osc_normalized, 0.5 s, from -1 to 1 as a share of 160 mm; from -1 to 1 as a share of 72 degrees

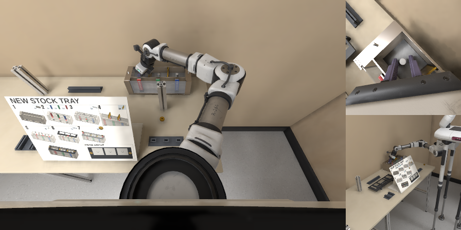R 860 186 83, 25 42 -87, 86 -52 0, 30. Base. Head 0 57. Camera 240 0 613, 54 0 -84, 0 -100 0

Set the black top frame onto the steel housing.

[-0.222, 0.017, 0.417, -0.015, 0.005, 0.037, 0.35, -0.001, -0.002, 0.000, 0.000, 0.000]
